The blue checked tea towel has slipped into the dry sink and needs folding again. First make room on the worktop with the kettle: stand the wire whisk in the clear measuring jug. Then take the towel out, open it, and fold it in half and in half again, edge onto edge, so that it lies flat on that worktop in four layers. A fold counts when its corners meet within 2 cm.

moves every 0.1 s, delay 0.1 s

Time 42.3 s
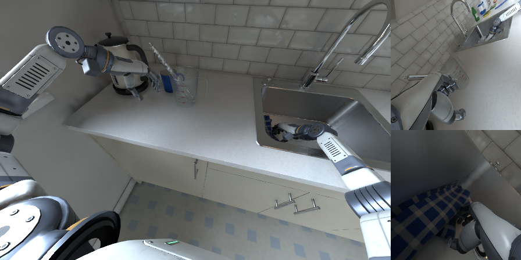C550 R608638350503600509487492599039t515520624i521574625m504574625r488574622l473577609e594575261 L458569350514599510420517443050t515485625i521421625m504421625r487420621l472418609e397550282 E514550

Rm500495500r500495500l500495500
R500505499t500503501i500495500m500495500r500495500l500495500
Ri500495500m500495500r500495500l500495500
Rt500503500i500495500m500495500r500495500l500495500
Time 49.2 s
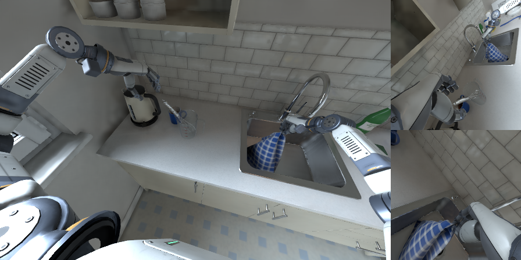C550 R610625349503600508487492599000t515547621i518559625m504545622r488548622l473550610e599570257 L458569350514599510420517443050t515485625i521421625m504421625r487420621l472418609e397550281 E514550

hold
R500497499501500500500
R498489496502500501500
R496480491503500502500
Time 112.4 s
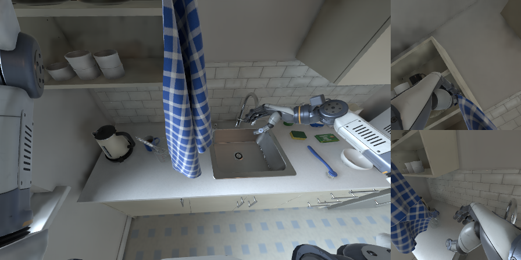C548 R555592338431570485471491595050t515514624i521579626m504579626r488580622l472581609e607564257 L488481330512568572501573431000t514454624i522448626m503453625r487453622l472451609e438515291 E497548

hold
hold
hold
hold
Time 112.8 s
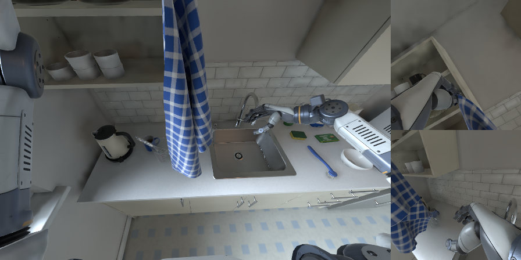C548 R555592338431570485471491595050t515514624i521579626m504579626r488580622l472581609e607564257 L488481330512568572501573431000t514454624i522448626m503453625r487453622l472451609e438515291 E497548

hold
hold
hold
hold
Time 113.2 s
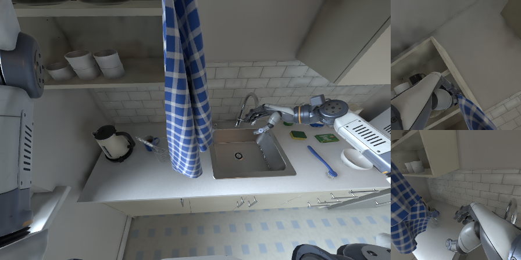C548 R555592338431570485471491595050t515514624i521579626m504579626r488580622l472581609e607564257 L488481330512568572501573431000t514454624i522448626m503453625r487453622l472451609e438515291 E497548

hold
hold
L499501500499498499500
L498502501498495498500e499494496
L498503501496493497500e497490493
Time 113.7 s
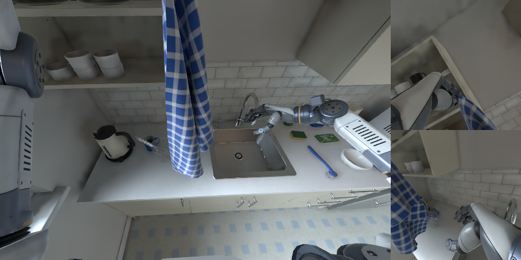C548 R555592338431570485471491595050t515514624i521579626m504579626r488580622l472581609e607564257 L487481330510569572503572431000t514453624i522448626m503453625r487453622l472451609e438515291 E497548

L500500500500500500500
hold
L500500500
hold
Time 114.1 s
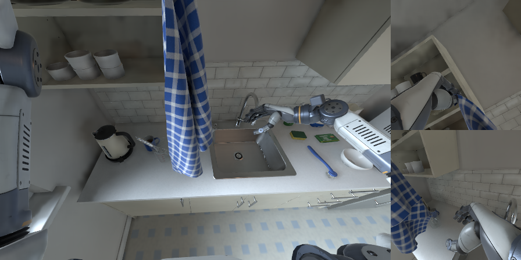C548 R555591338431570485471491595050t515514624i521579626m504579626r488580622l472581609e607564257 L487481330510569572503572431000t514453624i522448626m503453625r487453622l472451609e438515291 E497548

hold
hold
hold
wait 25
L499501500499498499500t507461477i496527486m502512493
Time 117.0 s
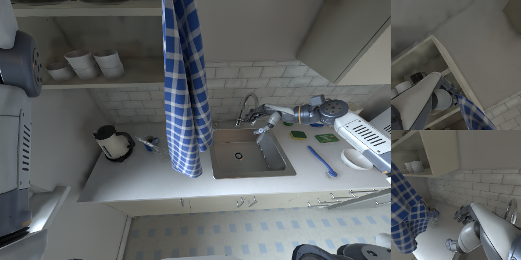C548 R555592338431570485471491595050t515514624i521579626m504579626r488580622l472581609e607564257 L487481330510569572503572431000t514453624i522448626m503453625r487453622l472451609e438515291 E497548

L498502501497495498500t506466481i496525488m502510494e500494496
L498503501495493497500t505469484i497523490m502510495e498489493
L497503501495492496500t504471486i496521491m500510495e498487492
L496504502494491496500t503472487m500509495e500488492
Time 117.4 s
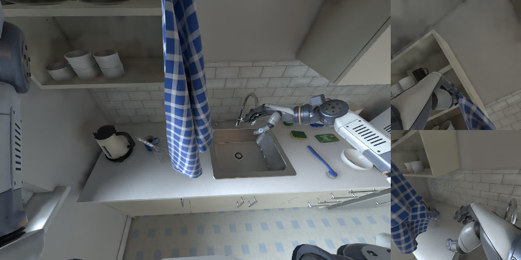C548 R555592338431570485471491595050t515514624i521579626m504579626r488580622l472581609e607564257 L486482330507572569511568428000t514454624i522447626m503453626r487453622l472451609e438512289 E497548

L495505502494490496500t504473488i497520492e502488492
L496505502494489496500t504473488m503507496e503488492
L496505502493489495500t504474488i496519492e502486490
L496505502493490495500t504475489e501485487
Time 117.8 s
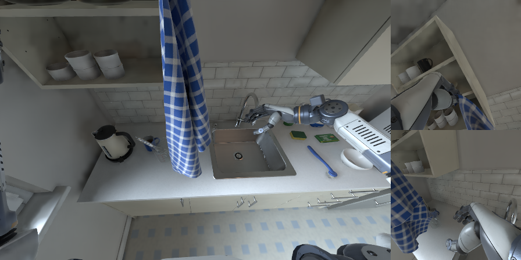C548 R555592338431570485471491595050t515514624i521579626m504579626r488580622l472581609e607564257 L484485331501579561529558424000t515454625i523447626m505452626r487453622l472451609e439505285 E497548

L495504502494490496500e500485486
L495504502494490496500i495518492e502485486
L495505503493490495500m499508495e504486487
L496505503493490495500t502476489e506487488
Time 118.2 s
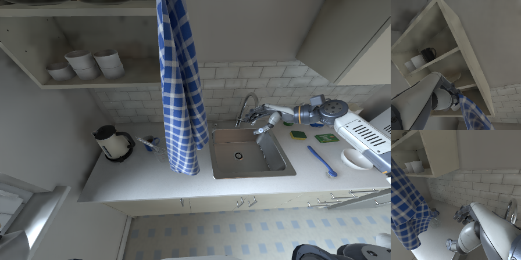C548 R555592338431570485471491595050t515514624i521579626m504579626r488580622l472581609e608564257 L482487332498584554543550424000t516454625i526448626m506452627r487453622l472451609e439500280 E497548

L496504502494490496500i492516493e507488489
L495505502494490496500e509489490
L495505502494490496500e510491490
L495505502493490496500e511491491
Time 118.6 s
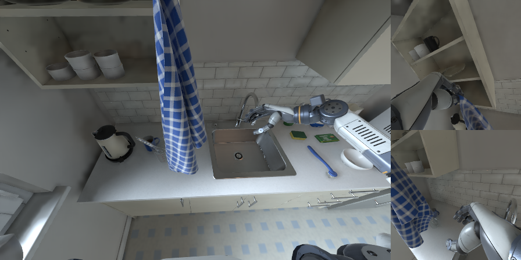C548 R555592338431570485471491595050t515514624i521579626m504579626r488580622l472581609e607564257 L480490333496589545557539428000t516454625i528449626m503452626r487453622l472451609e442495275 E497548

L496505502493490496500e512492492
L495505503494489496500e513493493
L495505503494489495500e514494493
L495505502494490495500e515495494
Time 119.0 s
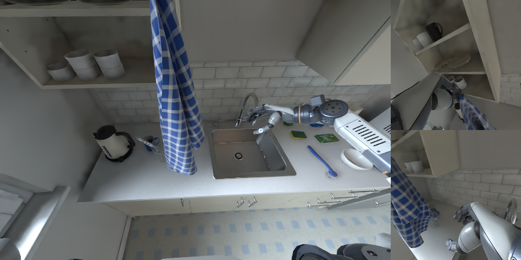C548 R555592338431570485471491595050t515514624i521579626m504579626r488580622l472581609e607564257 L478492333495594535571528435000t516454625i528449626m503452626r487453622l472451609e447492272 E497548

L495505502494490496500e516497495
L495504502494491497500e517498496
L496504502495492497500e516499497
L497503502496493497500e514500498
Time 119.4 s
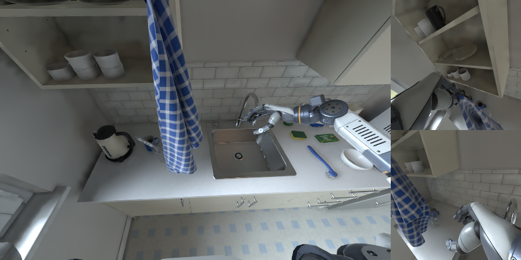C548 R555591338431570485471491595050t515514624i521579626m504579626r488580622l472581609e607564257 L475495334497597525582517445000t516454625i528449626m503452626r487453622l472451609e456490269 E497548

L498502501497495498500
hold
hold
hold
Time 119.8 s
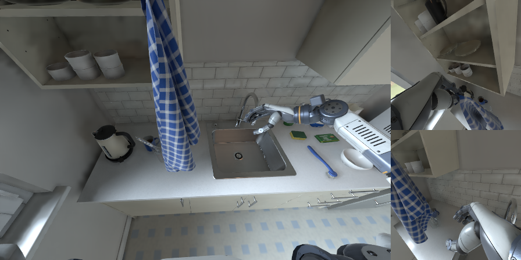C548 R555592338431570485471491595050t515514624i521579626m504579626r488580622l472581609e607564257 L475495334497598522584514448000t516454625i528449626m503452626r487453622l472451609e459490269 E497548

hold
hold
hold
hold
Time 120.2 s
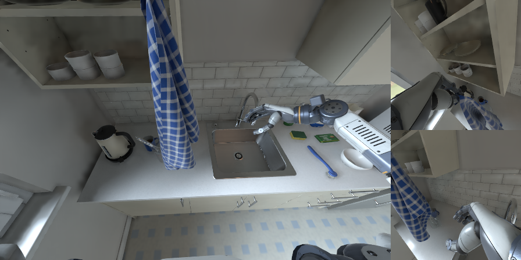C548 R555592338431570485471491595050t515514624i521579626m504579626r488580622l472581609e607564257 L475496334497597522584514448000t516454625i528449626m503452626r487453622l472451609e459490269 E497548

hold
L500500500500499499500
hold
L500500500500500500500
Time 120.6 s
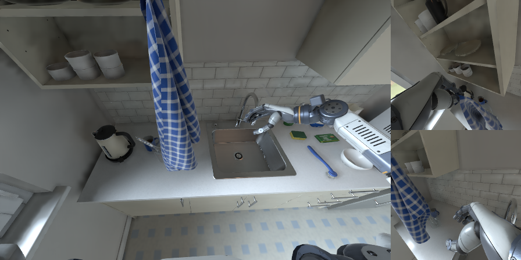C548 R555592338431570485471491595050t515514624i521579626m504579626r488580622l472581609e607564257 L475496334498598522585513449000t516454625i528449626m503452626r487453622l472451609e459490270 E497548

hold
hold
hold
hold
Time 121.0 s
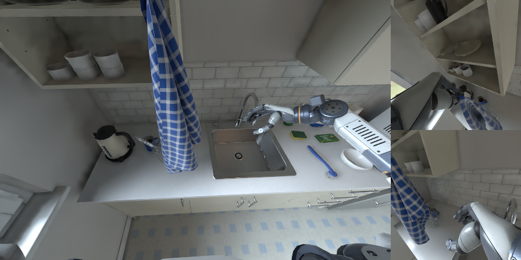C548 R555592338431570485471491595050t515514624i521579626m504579626r488580622l472581609e607564257 L475496334498597522585514449000t516454625i528449626m503452626r487453622l472451609e459490270 E497548

hold
hold
hold
hold
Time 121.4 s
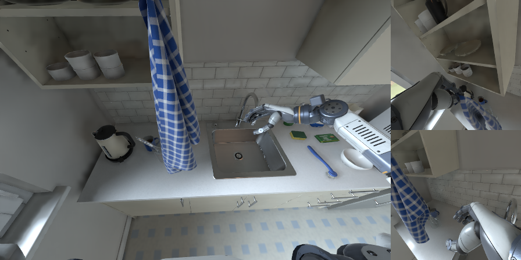C548 R555592338431570485471491595050t515514624i521579626m504579626r488580622l472581609e607564257 L475496334498597522585514449000t516454625i528449626m503452626r487453622l472451609e459490270 E497548

hold
hold
hold
hold
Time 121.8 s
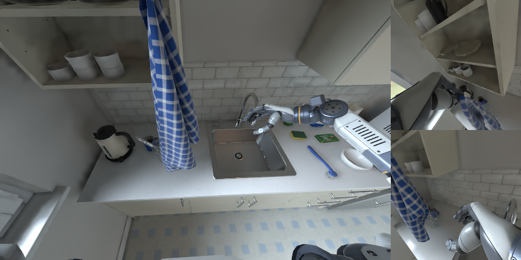C548 R555592338431570485471491595050t515514624i521579626m504579626r488580622l472581609e607564257 L475496334498597522585514449000t516454625i528449626m503452626r487453622l472451609e459490270 E497548

hold
hold
hold
hold
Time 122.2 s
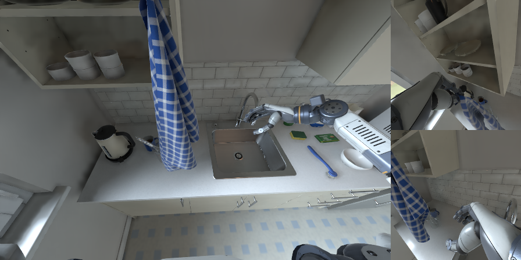C548 R555592338431570485471491595050t515514624i521579626m504579626r488580622l472581609e607564257 L475496334498597522585514449000t516454625i528449626m503452626r487453622l472451609e459490270 E497548

hold
hold
hold
hold
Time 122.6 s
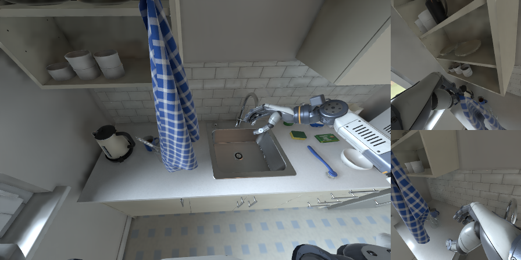C548 R555592338431570485471491595050t515514624i521579626m504579626r488580622l472581609e607564257 L475496334498597522585514449000t516454625i528449626m503452626r487453622l472451609e459490270 E497548

hold
hold
hold
hold
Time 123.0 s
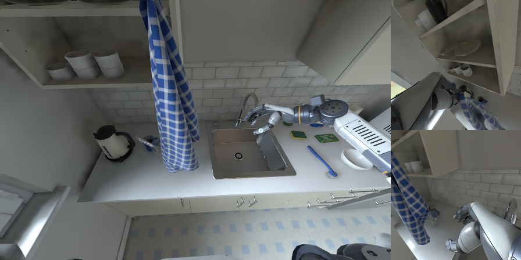C548 R555592338431570485471491595050t515514624i521579626m504579626r488580622l472581609e607564257 L475496334498597522585514449000t516454625i528449626m503452626r487453622l472451609e459490270 E497548

hold
hold
hold
hold
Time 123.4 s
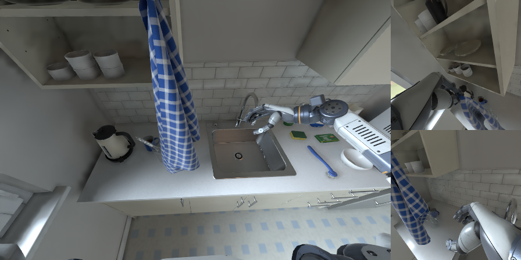C548 R555592338431570485471491595050t515514624i521579626m504579626r488580622l472581609e607564257 L475496334498597522585514449000t516454625i528449626m503452626r487453622l472451609e459490270 E497548

hold
hold
hold
hold
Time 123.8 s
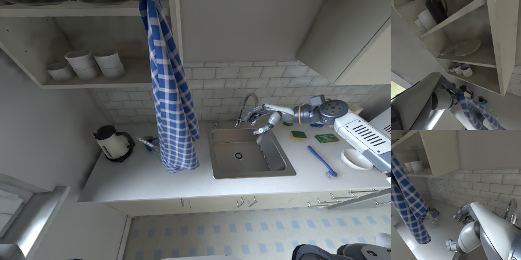C548 R555592338431570485471491595050t515514624i521579626m504579626r488580622l472581609e607564257 L475496334498597522585514449000t516454625i528449626m503452626r487453622l472451609e459490270 E497548

hold
hold
hold
hold
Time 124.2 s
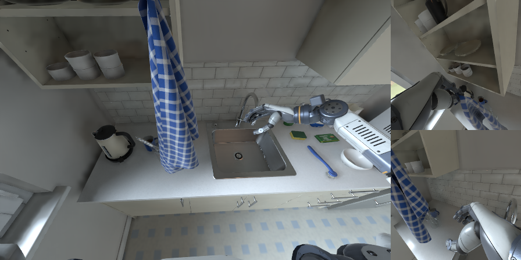C548 R555592338431570485471491595050t515514624i521579626m504579626r488580622l472581609e607564257 L475496334498597522585514449000t516454625i528449626m503452626r487453622l472451609e459490270 E497548

hold
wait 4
L500500499
L498499493500501500500e492495492
L496499485500503500500e482491486
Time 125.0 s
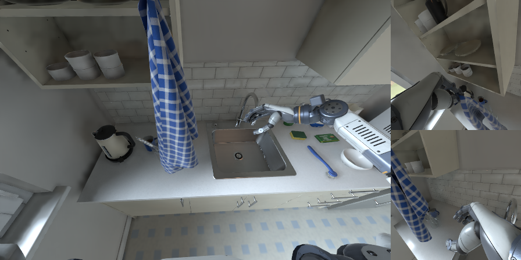C548 R555592338431570485471491595050t515514624i521579626m504579626r488580622l472581609e607564257 L475496334498597522585514449000t516454625i528449626m503452626r487453622l472451609e458490270 E497548

L494499477500504500500e475490483
L493498471500505500500e472491480
L492498466499507500500e470492476
L491498464499507500500e471493474
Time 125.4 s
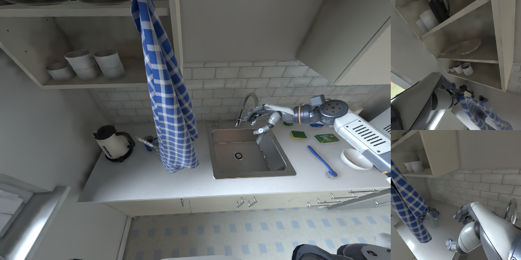C548 R555592338430570485471491595050t515514624i521579626m504579626r488580622l472581609e608564257 L472495323499597523581514443000t516454625i528449626m503452626r487453622l472451609e445485259 E497548

L492500467500506499500e474496477
L495503474499505499500e480499483
L500510487499504500500
L506516500
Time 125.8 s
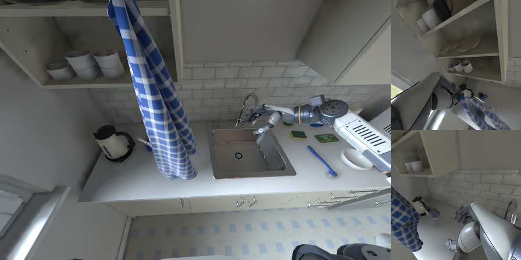C548 R555591338430570485471491595050t515514624i521579626m504579626r488580622l472581609e608564257 L469495311502597522576513436000t516454625i528449626m503452626r487453622l472451609e437484253 E497548

L508518509
L509517512500501500500
L509517512500502500500
L510518513500503500500
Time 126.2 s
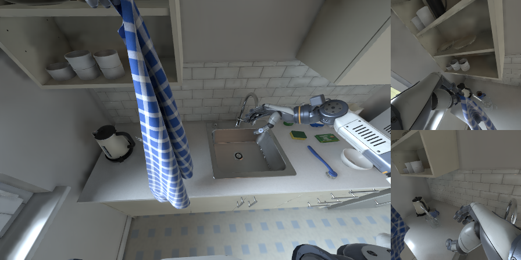C548 R555592338431570485471491595050t515514624i521579626m504579626r488580622l472581609e607564257 L473504313502597522574514434000t516454625i528449626m503452626r487453622l472451609e435486255 E497548

L512519515501505500500
L514520517502506500500
L515520519502507499500e501504510
L514520519502507499500e502504509
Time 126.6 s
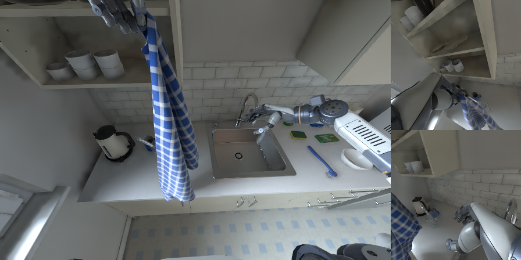C548 R555592338431570485471491595050t515514624i521579626m504579626r488580622l472581609e607564257 L478511319503597523570515430000t516454624i528449626m503452626r487453622l472451609e436487259 E497548

L514520518502507500500
L514519518502507500500
L515520518502507499500t502477490
L514520518502507499500
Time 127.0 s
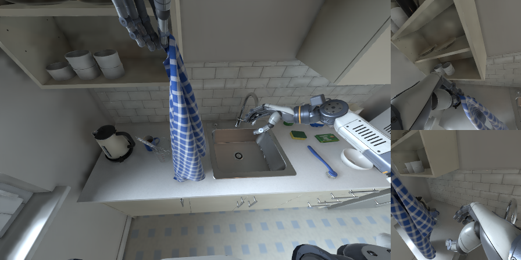C548 R555591338431570485471491595050t515514624i521579626m504579626r488580622l472581609e608564257 L484520328506597525562516423000t515454624i528449626m503452626r487453622l472451609e437489264 E497548

L514520518502507500500
L514520518502507500500
L514519518502507500500
L514519518502507499500
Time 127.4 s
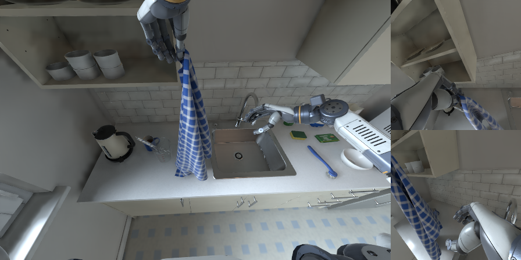C548 R555591338431570485471491595050t515514624i521579626m504579626r488580622l472581609e607564257 L491529336509596527553518417000t515454625i528449626m503452626r487453622l472451609e438493271 E497548

L514520518502507499500
L514520518502507500500e507507511
L514520518502507500500
L515520518503507499500
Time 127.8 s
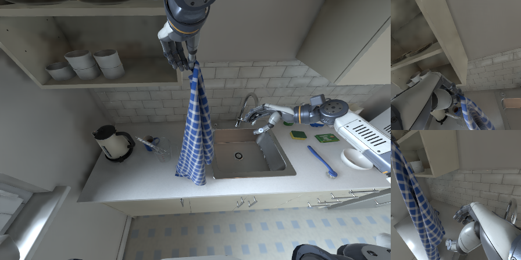C548 R555591338431570485471491595050t515514624i521579626m504579626r488580622l472581609e608564257 L497538344513595528544520413000t515454625i528449626m503452626r487453622l472451609e441496276 E497548

L514520519503506499500
L514520519502507500500
L513519517502507500500
L512517516502506500500
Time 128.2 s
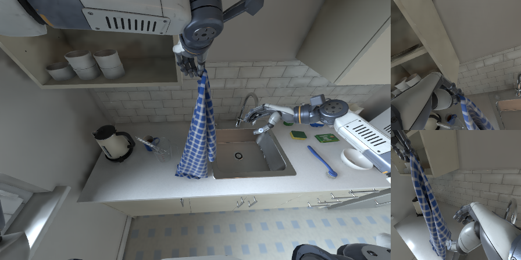C548 R555591338431570485471491595050t515514624i521579626m504579626r488580622l472581609e607564257 L504548353517594530534523409000t515454625i528449626m503452626r487453622l472451609e445503284 E497548

L510514513502505499500
L508511510501504499500
L504506505
hold
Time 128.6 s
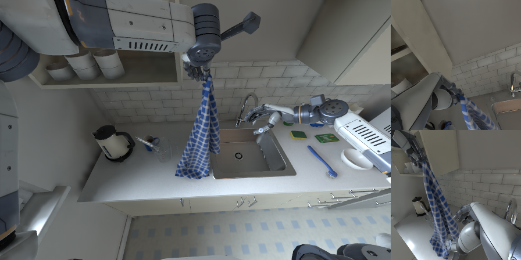C548 R555591338431570485471491595050t515514624i521579626m504579626r488580622l472581609e607564257 L508554358519593530528524407000t515454625i528450626m503452626r487453622l472451609e446506287 E497548

hold
hold
hold
hold
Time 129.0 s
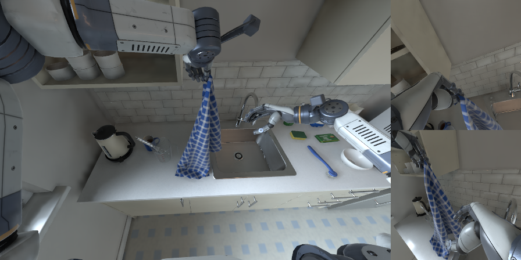C548 R555591338431570485471491595050t515514624i521579626m504579626r488580622l472581609e607564257 L509554358519593530528524407000t515454625i528450626m503452626r487453622l472451609e447506287 E497548

hold
hold
hold
hold
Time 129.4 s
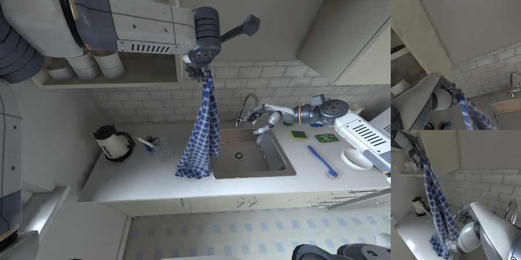C548 R555591338431570485471491595050t515514624i521579626m504579626r488580622l472581609e607564257 L509554358519593530528524407000t515454625i528450626m503452626r487453622l472451609e446506287 E497548

hold
hold
hold
hold
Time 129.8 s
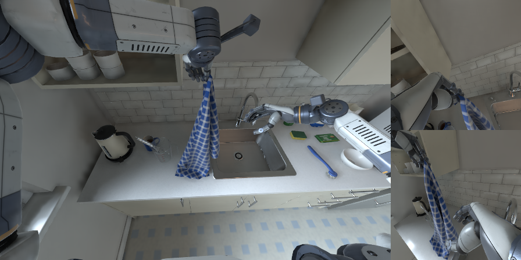C548 R555591338431570485471491595050t515514624i521579626m504579626r488580622l472581609e607564257 L509554358519593530528524407000t515454625i528450626m503452626r487453622l472451609e446506287 E497548

hold
hold
hold
hold
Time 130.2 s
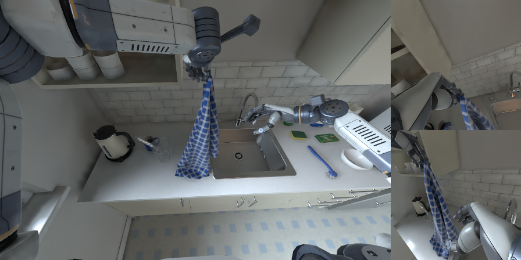C548 R555591338431570485471491595050t515514624i521579626m504579626r488580622l472581609e607564257 L509554358519593530528524407000t515454625i528450626m503452626r487453622l472451609e446506287 E497548

hold
hold
hold
hold
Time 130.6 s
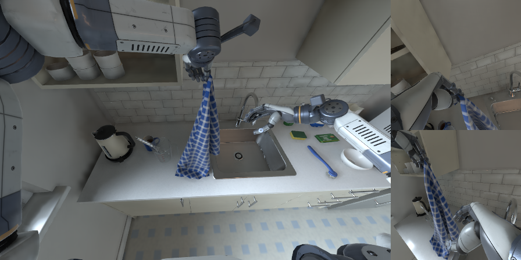C548 R555591338431570485471491595050t515514624i521579626m504579626r488580622l472581609e607564257 L509554358519593530528524407000t515454625i528450626m503452626r487453622l472451609e446506287 E497548

hold
hold
hold
hold
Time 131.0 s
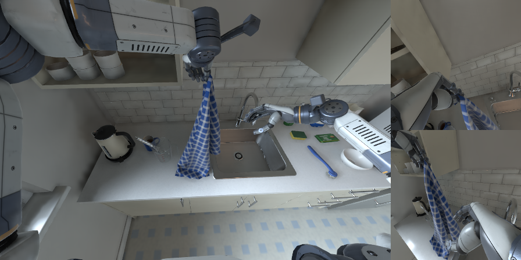C548 R555591338431570485471491595050t515514624i521579626m504579626r488580622l472581609e607564257 L509554358519593530528524407000t515454625i528450626m503452626r487453622l472451609e446506287 E497548

hold
hold
hold
hold
